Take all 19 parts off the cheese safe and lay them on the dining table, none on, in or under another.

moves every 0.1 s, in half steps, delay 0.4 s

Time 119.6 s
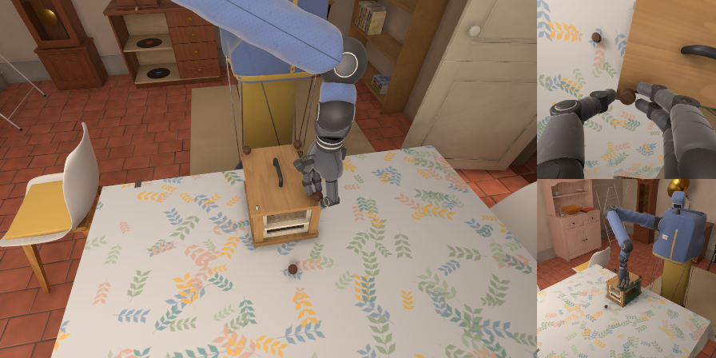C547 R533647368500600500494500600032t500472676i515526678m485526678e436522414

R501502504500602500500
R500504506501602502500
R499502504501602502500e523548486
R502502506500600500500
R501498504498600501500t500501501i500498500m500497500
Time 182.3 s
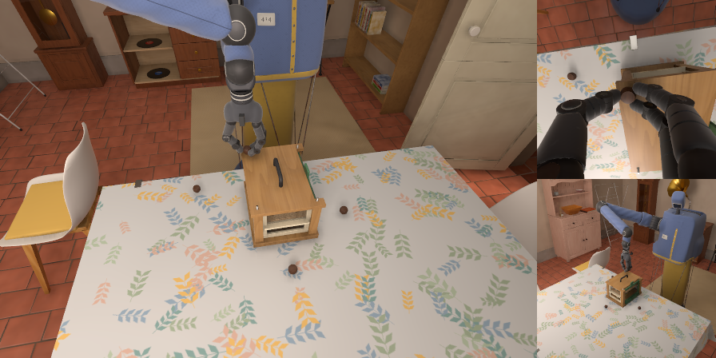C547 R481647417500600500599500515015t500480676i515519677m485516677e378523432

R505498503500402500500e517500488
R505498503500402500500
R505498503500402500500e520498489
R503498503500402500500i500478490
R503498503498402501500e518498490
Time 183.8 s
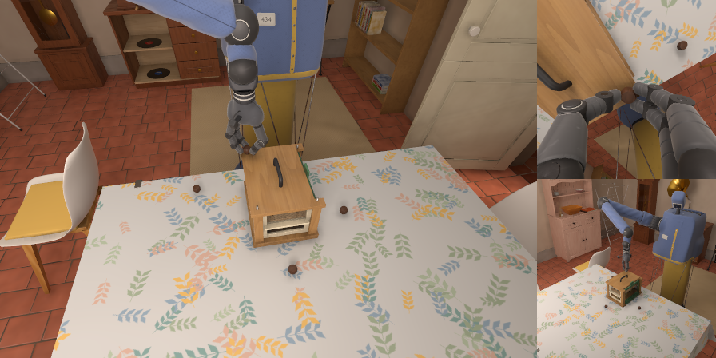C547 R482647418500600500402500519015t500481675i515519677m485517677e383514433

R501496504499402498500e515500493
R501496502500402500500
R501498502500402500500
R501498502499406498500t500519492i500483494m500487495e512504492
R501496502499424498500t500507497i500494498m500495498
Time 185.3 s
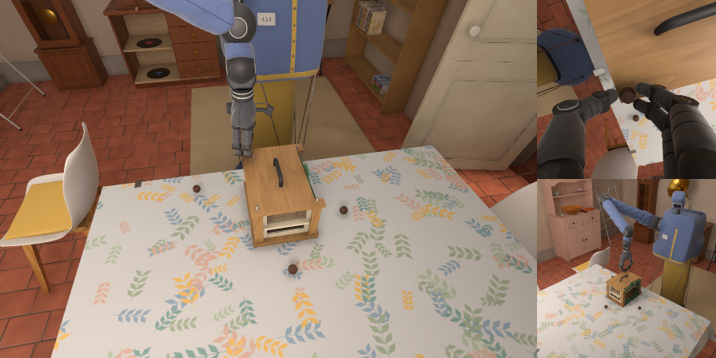C547 R481647418500600500481500402030t500473676i515525678m485525678e385508436

R503502501500598500500
R505502503498598501500e511524482
R505502503498598501500
R504500501500598500500
R503500501500596500500e509526482
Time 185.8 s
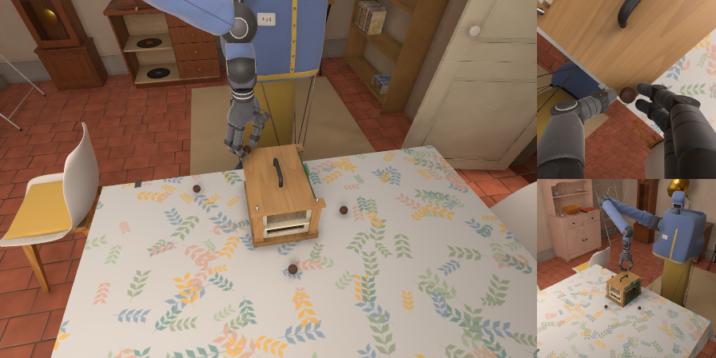C547 R481647418500600500419500442032t500472676i515526678m485526678e384510435

R503500501500598500500
R503500501501598502500e513520483
R501502502501596502500
R501500502498598501500
R501500502498598501500e506526485
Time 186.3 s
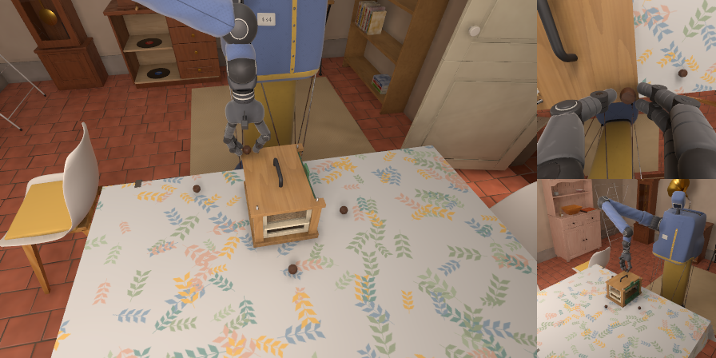C547 R482647417501600500404501528032t500472676i515526678m485527678e383514434

R501500502500598500500
R503500501500596500500e509524484
R501500502501598502500
R501500502501598502500e511522484
R501502504500598500500
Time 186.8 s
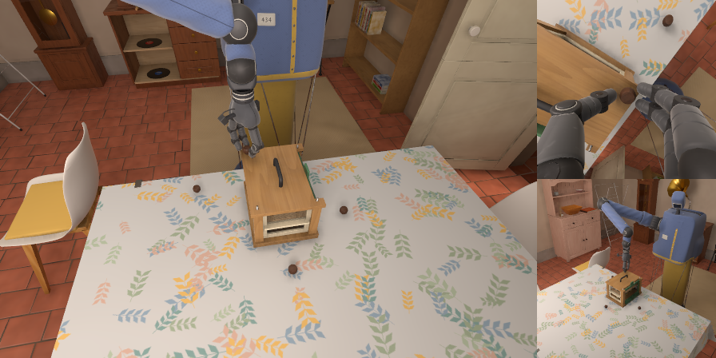C547 R481647417500600500454500589032t500472676i515526678m485527678e381517433

R501500504498596501500
R499500504500598500500e508524487
R499500504500598500500
R499500504500598500500
R502500506501598502500e509524484
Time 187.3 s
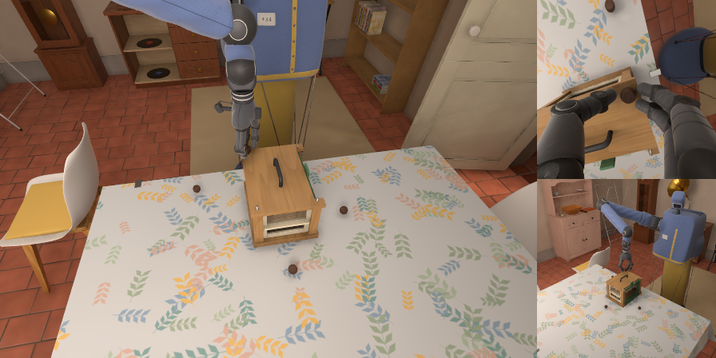C547 R481647417500600500541500591032t500472676i515526678m485527678e380520433

R502500506501596502500
R504500505499596503500e509520484
R502502506498598501500e508522487
R504500505500596500500
R504500505500596500500e508522487
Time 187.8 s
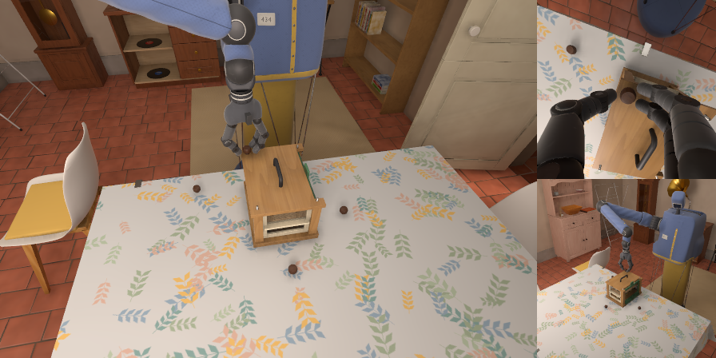C547 R480647417500600500599500516032t500472676i515526678m485527678e378523432

R504500505500596500500
R504500505500592500500t500505500i500495500m500495500e508522487
R503500503500570500500t500511500i500489500m500489500
R503500503500546500500i500489500m500489500
R501500504500522500500t500503499i500498499m500498499
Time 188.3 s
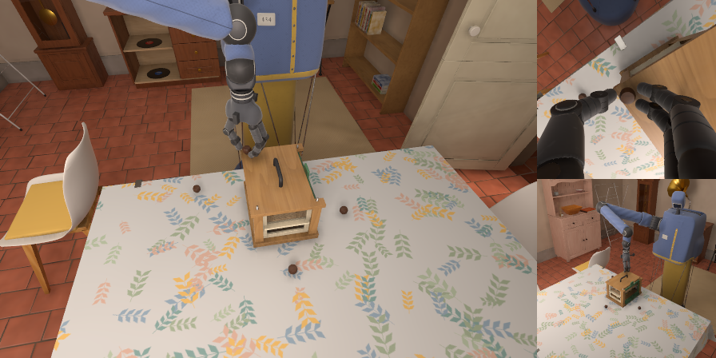C547 R481647418500600500575500434031t500473676i515526678m485526678e378525432

Rt500512494i500493496m500494496
R503502503t500522489i500485493m500486493
Rt500525488i500481492m500483493
R503498501500488500500t500526488i500481492m500482493
R503498501500452500500i500482493m500482493e516502491
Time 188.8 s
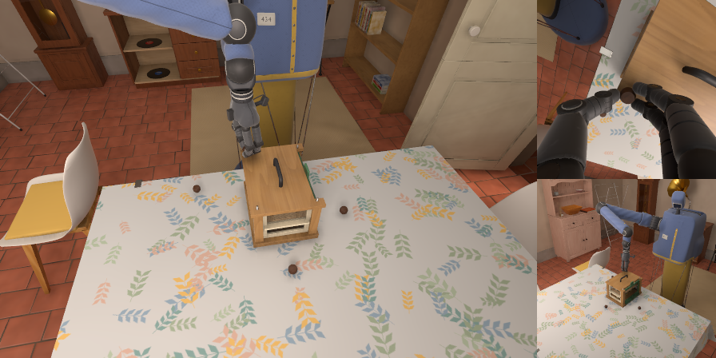C547 R481647418500600500553500415017t500480676i515519677m485518677e377527431

R503498501500418500500
R502498499498404501500
R502498499500400500500e514500491
R502496499500400500500
R504496499500400500500e516498491
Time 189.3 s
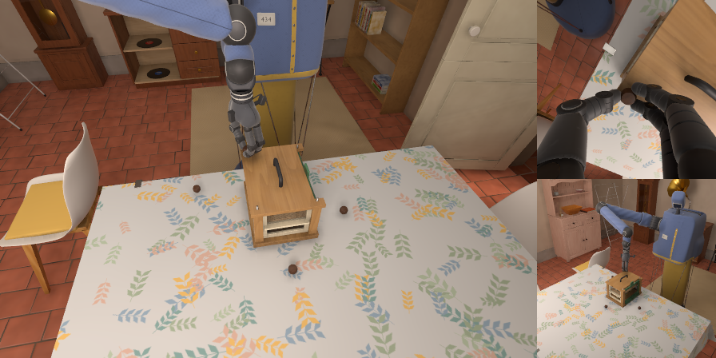C547 R480647418500600500576500435014t500481675i515517677m485518676e378526432

R504498501500400500500
R504498501500398500500e518500490
R504498501500400500500
R504496501500400500500e518500490
R504496501500402500500
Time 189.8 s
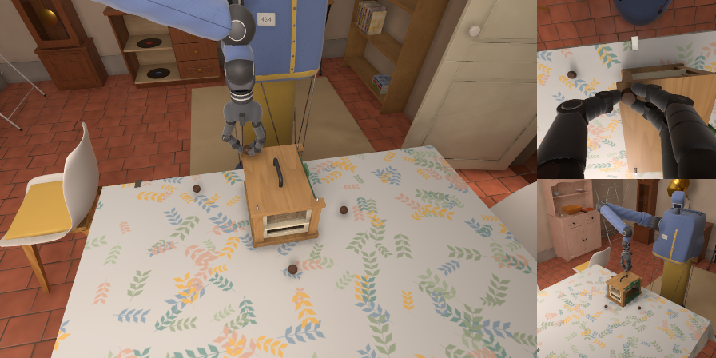C547 R480647417500600500598500519014t500481675i515517677m485518676e378523432

R505498503500402500500e521496489
R505498503500402500500
R505498503500404500500
R505498503500402500500e517502488
R503498503499400498500
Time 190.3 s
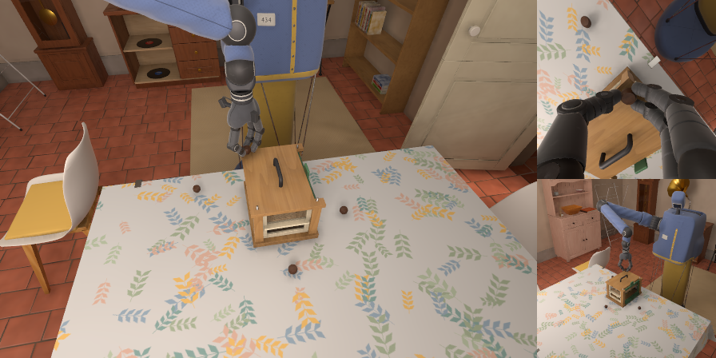C547 R481647417500600500545500589014t500481675i515517677m485518676e380520433

R504496505499402498500e518498492
R504498505500402500500
R504498505498402501500
R504496505500402500500e520498489
R502498506500402500500
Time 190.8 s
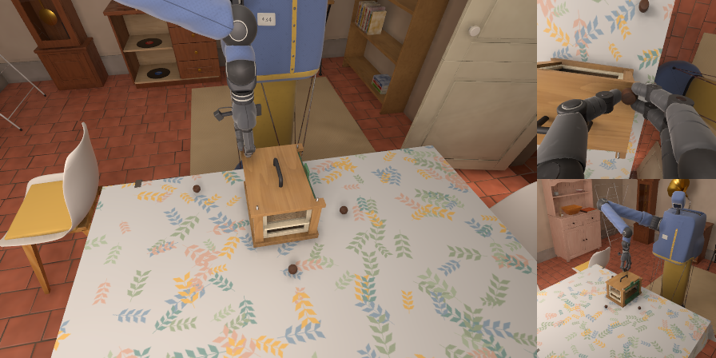C547 R481647417501600500459500591014t500481675i515517677m485518677e381517433

R501498504500402500500e518498490
R501496504499402498500
R501498504500404500500e516500491
R501498504500402500500
R501496504500402500500e518498490
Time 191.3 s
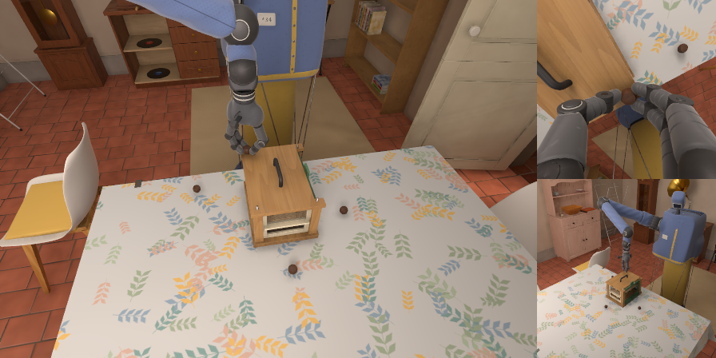C547 R482647417500600500403500524014t500481675i515517677m485518677e383514433

R501496504500402500500
R501498504500402500500e518500490
R501496504500400500500
R501496504502410499500t500516493i500488495m500487495e514502491
R501498502502432499500t500504499i500497499m500497499
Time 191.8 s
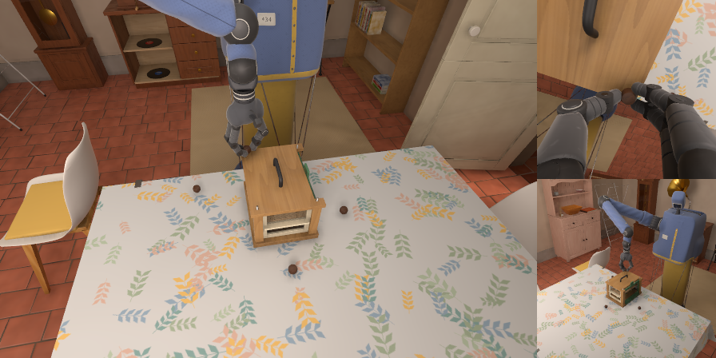C547 R482647418500600500426500433014t500481675i515517677m485518677e385510434

R503498501500454500500t500499500i500501500m500501500
R503498503500478500500t500498500i500502500m500502500
R503498503t500498499i500503500m500503500
Rt500496500i500505500m500504500
Rt500495500i500506500m500506500
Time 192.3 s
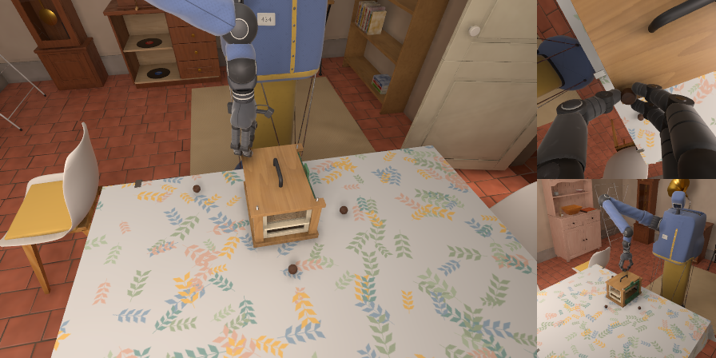C547 R481647418500600500480500402018t500479676i515519677m485520677e385508435

Ri500505501m500505501
Rt500497501m500502501
R503500503500528500500e512514485
R503500501498568501500
R503500501498590501500e509524482
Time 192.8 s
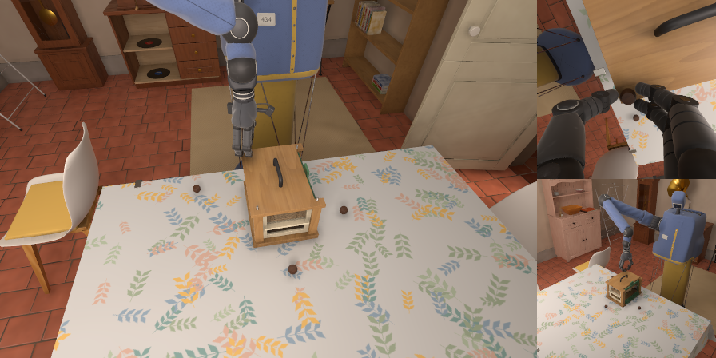C547 R481647418500600500481500402030t500473676i515525678m485526678e385508435

R503502503500596500500
R503502503500598500500e509528482
R503502501500598500500
R504500501498598501500e509526482
R503500501498598501500
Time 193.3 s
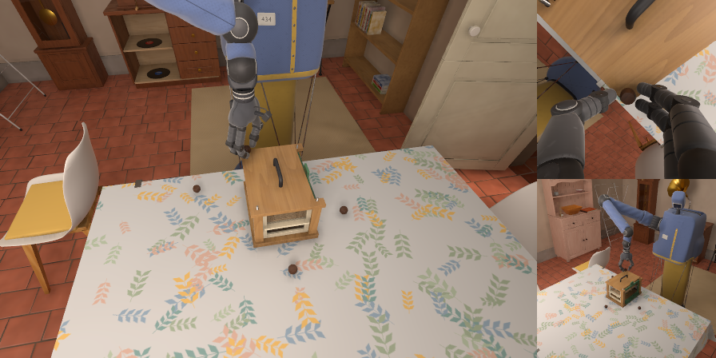C547 R482647418500600500430500428032t500472677i515526678m485526678e384510435

R503500501501598502500e509524482
R503500501500598500500
R503500501500596500500e508526485
R501502502500598500500
R499500503501598502500e509524484
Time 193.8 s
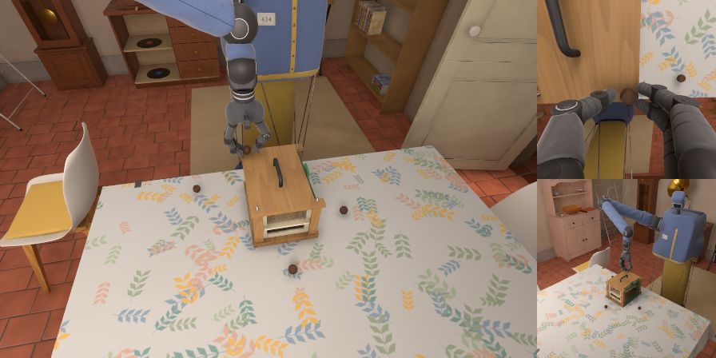C547 R482647417500600500401500510032t500472677i515526678m485526678e383513434

R501500502501598502500
R503500503498596501500e509524484
R501502504498598501500
R499500504500598500500e508522487
R499500504500598500500
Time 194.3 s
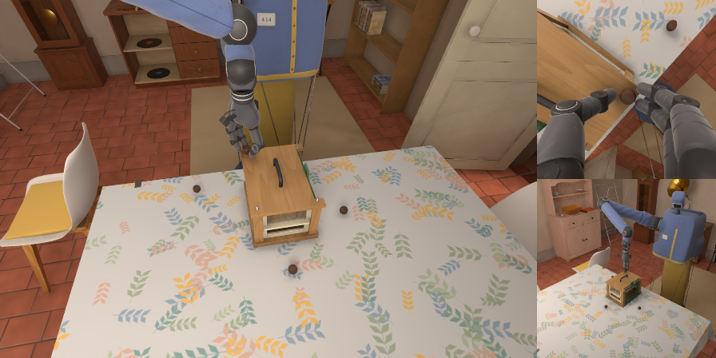C547 R481647417500600500446500584032t500472677i515526678m485526678e381517433

R501498504501598502500
R501500504501596502500e511524484
R501502504500596500500
R501502504498598501500
R499500504500600500500e508524487
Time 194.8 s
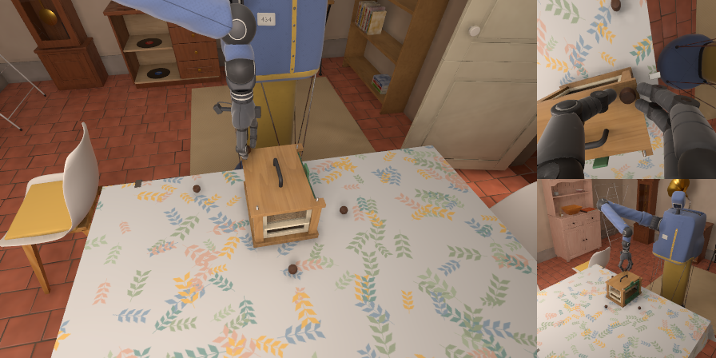C547 R481647417500600500540500592032t500472677i515526678m485526678e380520433

R502500506500598500500
R502500506500598500500
R504500505501596502500e514520485
R503500503501598502500
R504500505500598500500
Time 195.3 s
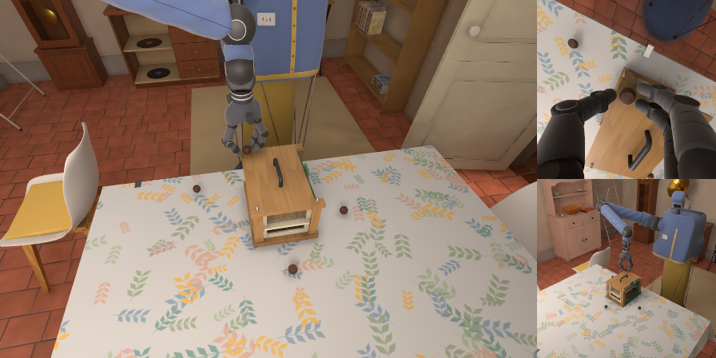C547 R480647417501600500597500526032t500472677i515526678m485526678e378523432

R504500505500596500500e508524487
R504500505498598501500t500502500i500498500m500498500
R503500503498582501500t500510500i500490500m500490500e513514487
R504500505500558500500t500505499i500497499m500497499
R503500503500532500500t500501500i500499500m500499500
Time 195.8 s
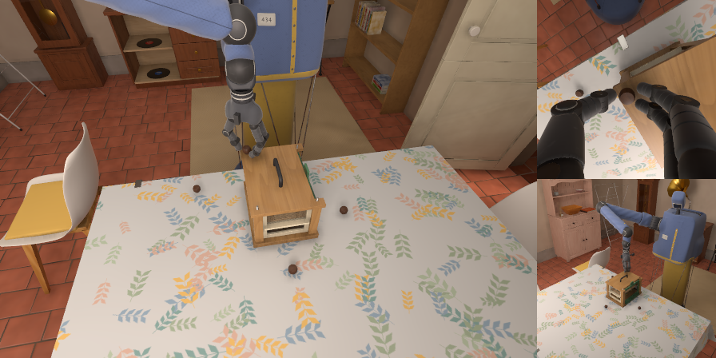C547 R481647418500600500581500441032t500472677i515526678m485526678e377526432

R503500503500514500500t500500499i500495500m500495500
Rt500500501i500496500m500496500
Rt500500501i500495500m500495500
R501500504500498500500t500507498i500496499m500496499
R501500504500470500500t500518492i500489495m500488495
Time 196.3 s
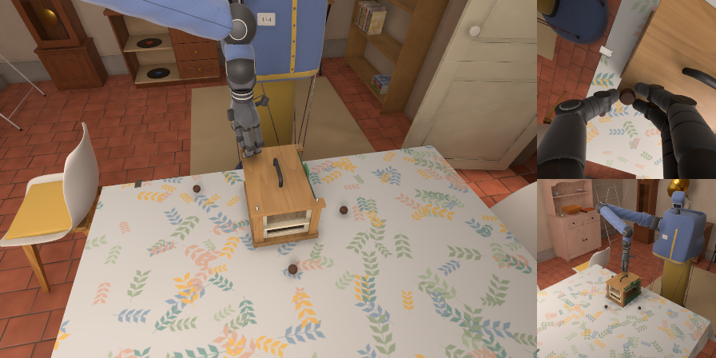C547 R481647418500600500553500415020t500477676i515519678m485519678e378526431

R501500504500432500500t500527487i500481492m500480491
R503498501500410500500t500526487i500481492m500479491e516502491
R503498501500404500500t500526487i500481492m500479491
R503496501500402500500e518500490
R503496501500402500500
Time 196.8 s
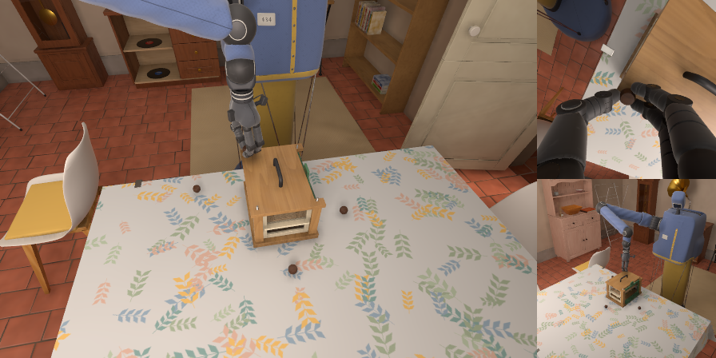C547 R481647418500600500571500430014t500480676i515515677m485517677e377527432

R503498503500402500500e518500490
R503496503500402500500
R505496503500402500500e520500489
R505496503500402500500
R505496503500402500500e520498489
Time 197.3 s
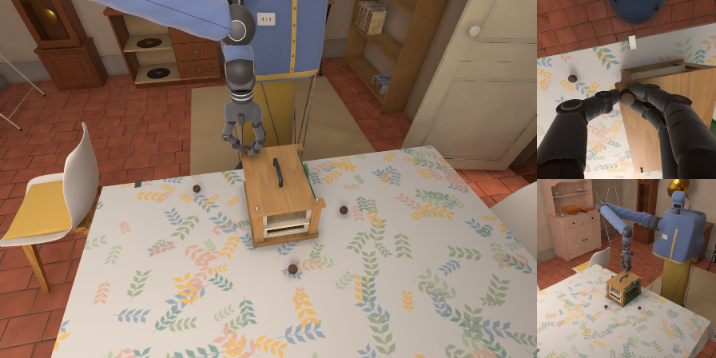C547 R480647418501600500599499511013t500480675i515515677m485517677e378524432

R505496503500404500500
R505496503500402500500e520500489
R505496503500402500500
R506496504500402500500e519502487
R504496505500404500500e518498490
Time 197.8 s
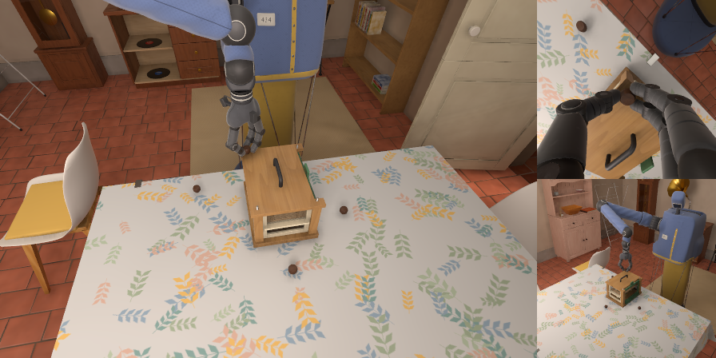C547 R480647417500600500554500584013t500480675i515515677m485516677e379521433

R504496505500402500500
R504496505499402498500e520500491
R504496505499400498500
R504496505500402500500
R504496505500402500500e520500489
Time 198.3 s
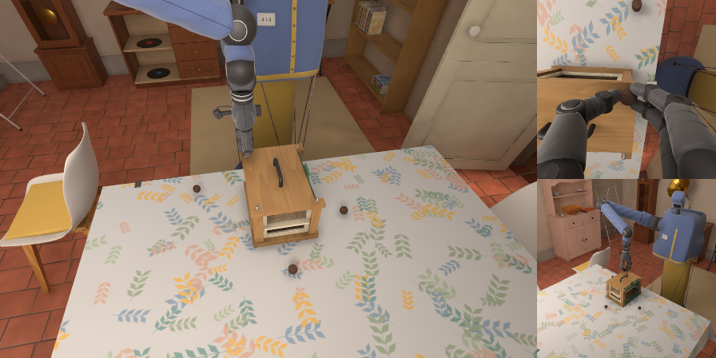C547 R481647417500600500468500595013t500480675i515515677m485516677e381518433

R504496505500402500500
R504496505500404500500e518500490
R502496506500404500500
R502496506499402498500e518500492
R502496506499402498500
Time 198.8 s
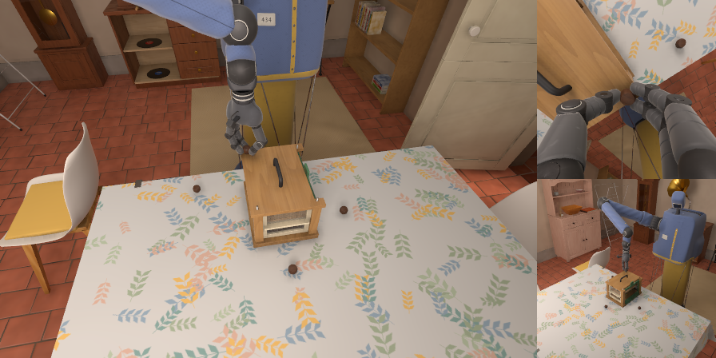C547 R481647417500600500406500533013t500480675i515515677m485517677e383514433

R501496504500402500500
R501496504500402500500e518500490
R501496504502402499500
R501496504502404499500t500524489i500484494m500481492e518500492
R501496504500420500500t500511496i500493498m500491497
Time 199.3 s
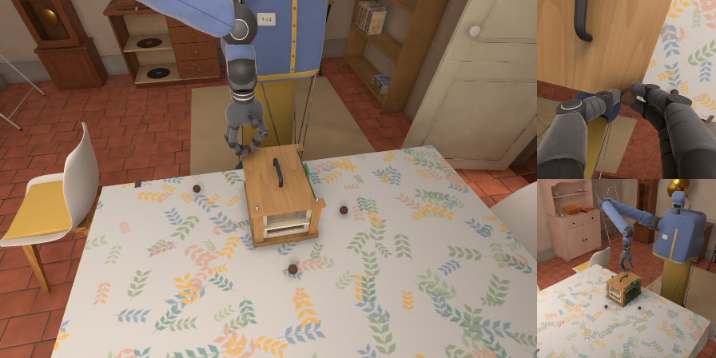C547 R481647417500600500420500440013t500480675i515515677m485516677e384511434

R501496502500442500500t500499500i500501500m500501500
R503496501500466500500t500498500i500501500m500502500
Rt500498500i500502500m500503500
Rt500497499i500503499m500503499
R501500504t500495500i500509500m500507500
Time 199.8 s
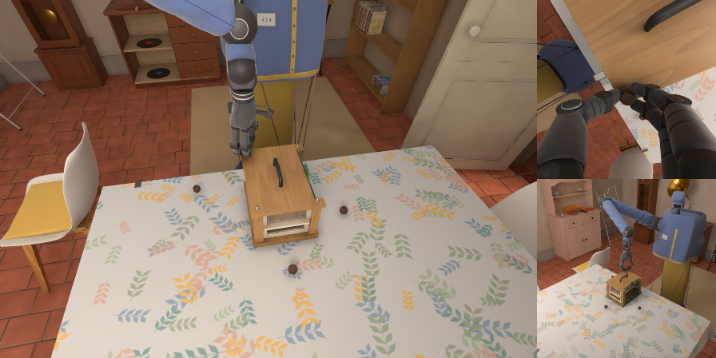C547 R481647418500600500476500403015t500479676i515516677m485517678e385508435

Rt500494500i500509500
R501500504500502500500t500498501i500506501
R503500503500532500500e513516483
R503500503500570500500
R503502503500592500500i500501500e511526482
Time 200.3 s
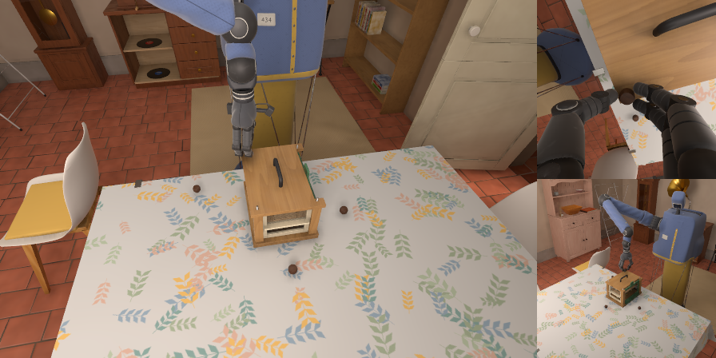C547 R481647418500600500481500402029t500472676i515524677m485524677e385508435

R503502501500598500500
R503500501498598501500
R503500503501596502500e511526482
R503500503501596502500
R503500501498598501500e509522484
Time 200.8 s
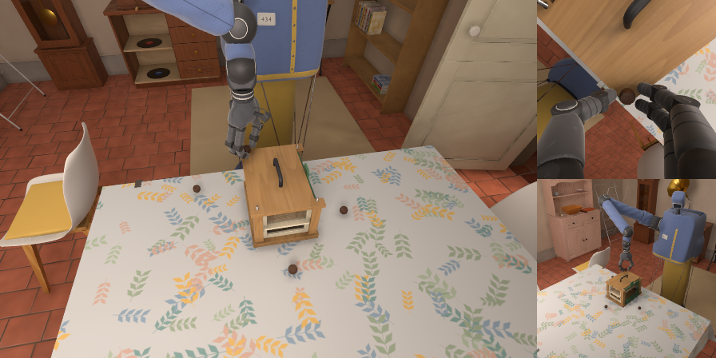C547 R481647417501600500422500437032t500472677i515527678m485526678e384510435

R503500501498598501500
R503500503500598500500
R501502504500598500500e507528483
R501502502500598500500
R503500501500598500500
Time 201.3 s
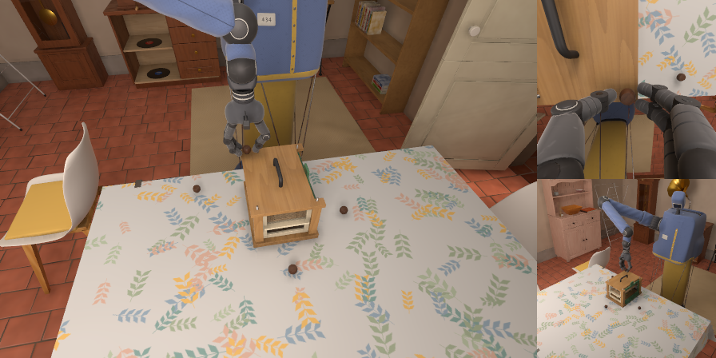C547 R481647417500600500401500512032t500472677i515527678m485526678e383513434

R501500504501598502500e511524484
R501500504501598502500
R501500504499598503500e509522484
R501500504498596501500
R501500504500596500500e508522487
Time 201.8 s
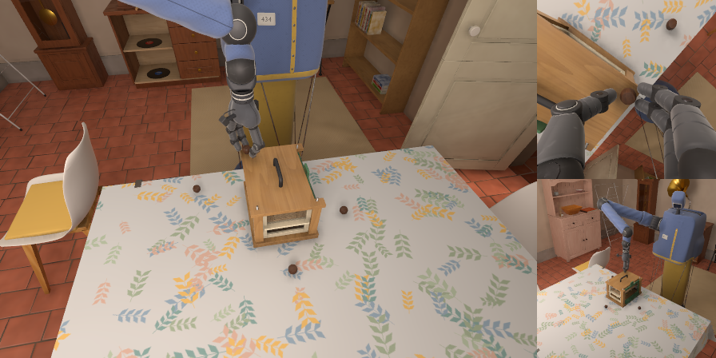C547 R481647417500600500448500585032t500472677i515527678m485526678e381517433

R501500502500598500500
R501500502500598500500
R501502504500598500500e512524485
R501502504501598502500
R502500506501598502500
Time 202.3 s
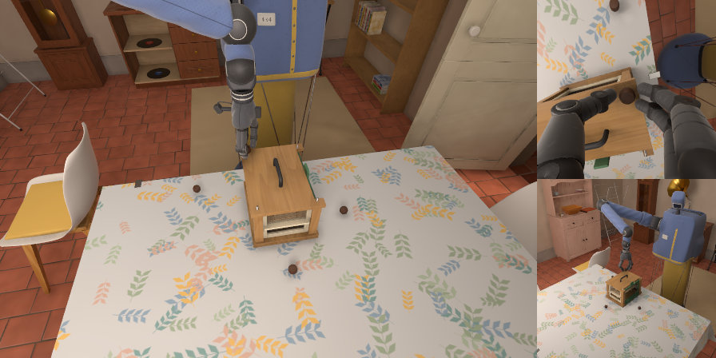C547 R481647417500600500534500594032t500472677i515527678m485526678e380520433

R502500506500596500500t500503500i500498500m500498500e506524487
R501500504498578501500t500511500i500490500m500490500
R501498504498554501500t500511500i500489500m500489500
R503500503500530500500t500502499i500499500m500499500
Rt500508496i500497498m500497498
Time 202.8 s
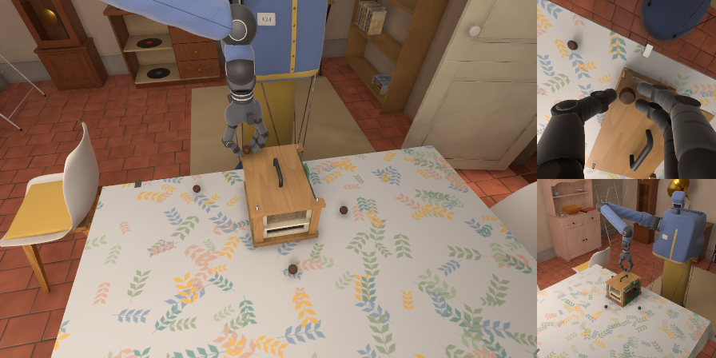C547 R481647417500600500595500532031t500473677i515526678m485526678e378523432

Rt500519490i500489494m500489494
Rt500527487i500481492m500482492
R504498505500496500500t500524488i500484493m500486494
R506496504500468500500t500521491i500485495m500488496
R505496503500430500500t500518492i500487496m500490497e521502489
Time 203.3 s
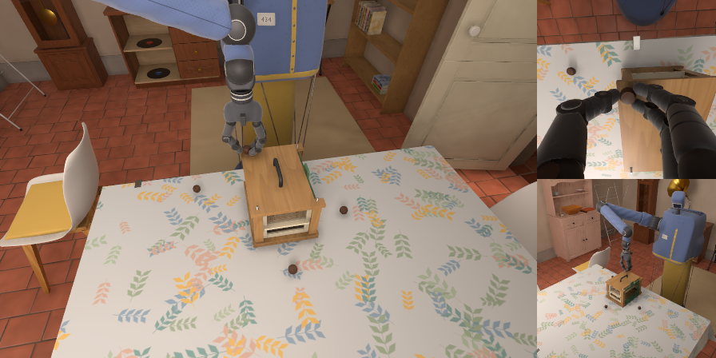C547 R480647417500600500600500506015t500480675i515519676m485517676e378524432

R505496503500406500500t500517493i500488496m500491497
R505496503500400500500t500516494i500489497m500492498e520500489
R505498503500400500500t500515494i500490496
R505498503500400500500m500493497e520498489
R506498504500402500500t500514494i500490496m500493497
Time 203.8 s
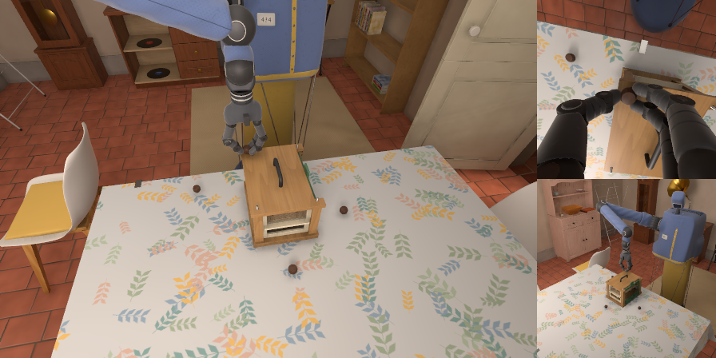C547 R481647417500600500584500554015t500481675i515519677m485516676e379523432

R506498504500402500500t500514495i500490497e519502487
R506498504500402500500
R506498504500402500500t500513495m500494498e517500488
R504498505499402498500
R504498505499402498500e518498492
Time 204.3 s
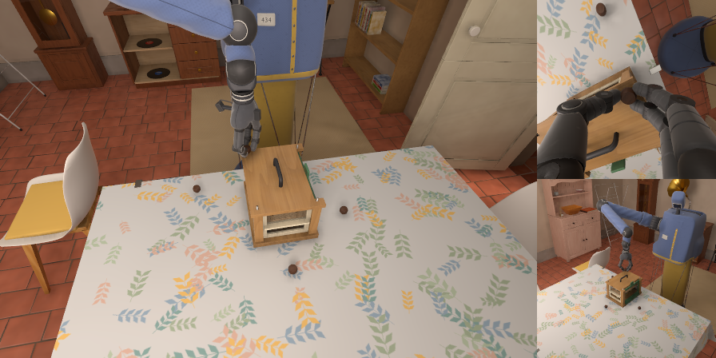C547 R481647417500600500519500598015t500481676i515519677m485517676e380520432

R504498505500402500500
R504498505500402500500
R502498506500404500500e516502491
R502498506500404500500
R502498506500402500500e518500490
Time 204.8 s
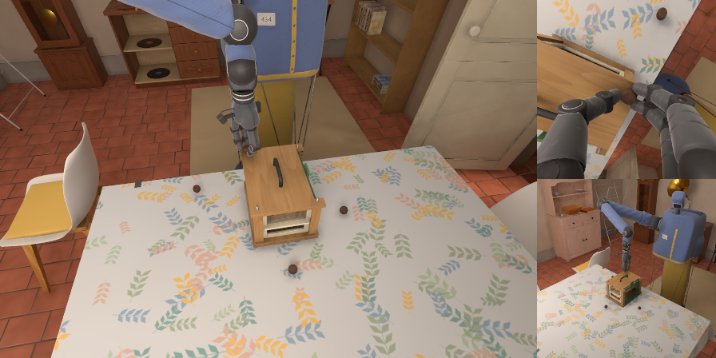C547 R482647417500600500428500569015t500481676i515519677m485517677e382516433

R501498504499402498500
R501498504499402498500e515500493
R499498504500402500500
R501498502500402500500e518496492
R501498502500402500500
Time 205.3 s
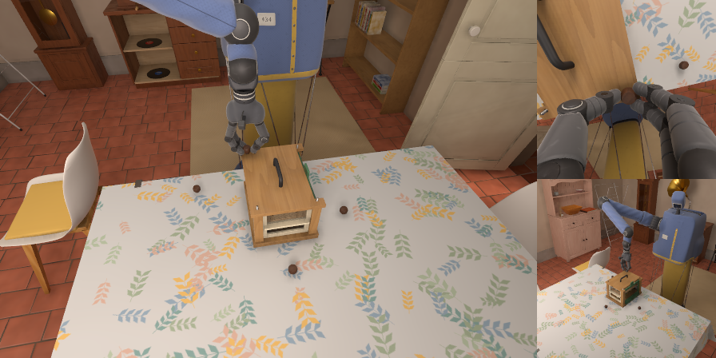C547 R482647418500600500400500496015t500481676i515519677m485517677e383513434

R501498502500402500500
R501498502500404500500e516502491
R501496502502422499500
R501492502500444500500
R501492502500470500500
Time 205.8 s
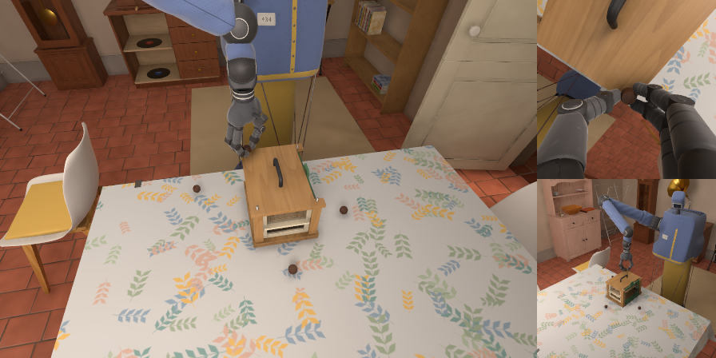C547 R481647418500600500441500419015t500481676i515519677m485517676e384510435

hold
R503500503500498500500
R503500503
R503498503
R499482503
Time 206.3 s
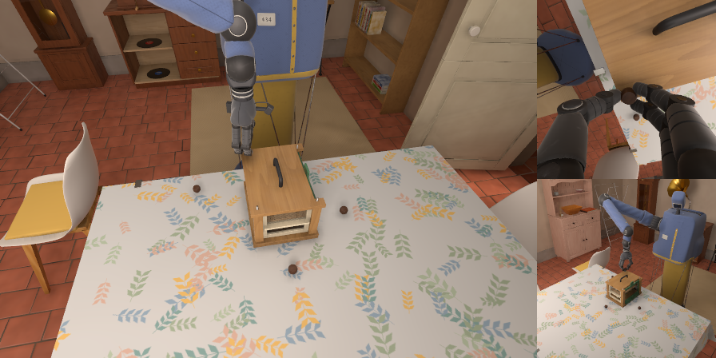C547 R481646418500600500481500402015t500481676i515519677m485517677e384507436

R492462503500502500500
R466462501500512500500e476496516
R435480496500526500500
R417518492500546500500e430568511
R415552491501564502500e430598498
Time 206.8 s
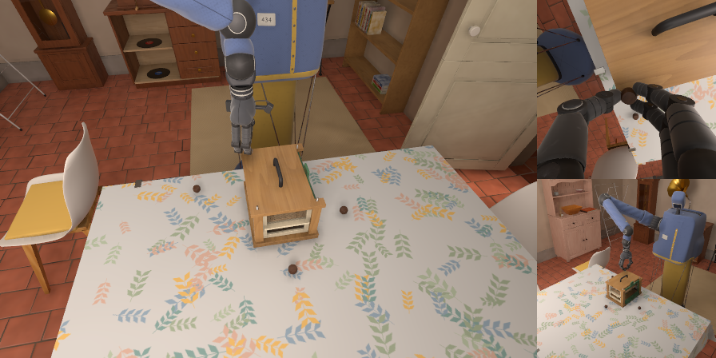C547 R480642418500600500481500402015t500481676i515519677m485517677e382506438

R430582492501574502500e457594485
R448596494499576503500e480582477
R464606499499576503500e496580470
R475610500499576503500e505582465
R484610501498570501500e513582462
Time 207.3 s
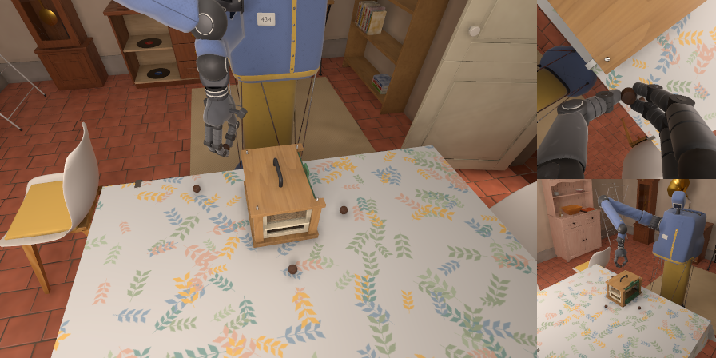C547 R459651415501600501435501424015t500481676i515519677m485517677e363519445

R488610502498564501500e516582461
R493598504498544501500e510592467
R499580504498522501500e499602477
R501556504497508499500e497590486
R501536504t500510496i500491496m500494498e504562488
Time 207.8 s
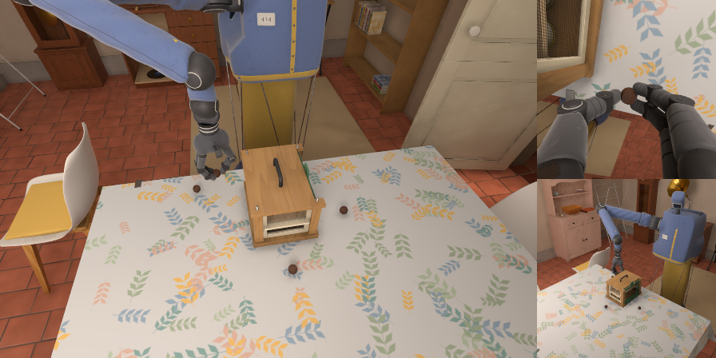C547 R453680414500600501402500478015t500481676i515519677m485517677e361538440

R503520503t500504498i500496498m500497499e512536485
Rt500499500i500501500m500501500e516518484
Rt500498500i500502500m500502500
Rt500497500i500503500m500503500
Rt500497500i500504500m500504500
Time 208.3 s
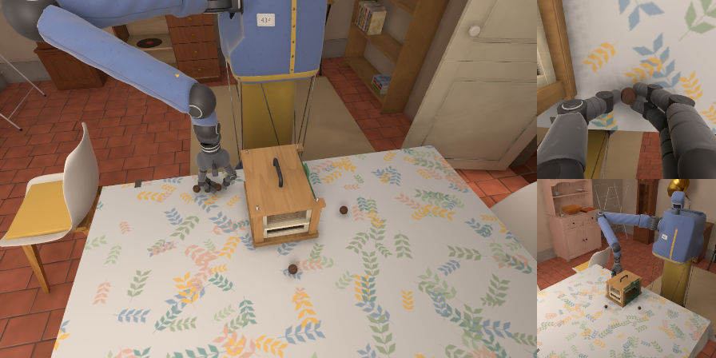C547 R453691414500600500401500484016t500480676i515520677m485517677e358554438

Rt500492500i500508500m500509500
Ri500506501m500508501
Rt500494500m500506501
Ri500502500
Ri500501500
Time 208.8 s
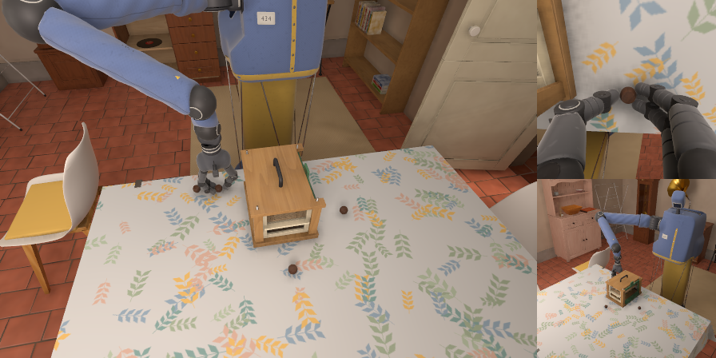C547 R453691414500600500401500484027t500475676i515525677m485523677e358554438

hold
R501498502
hold
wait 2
R501474504
R501446504t500503500i500496500m500497500
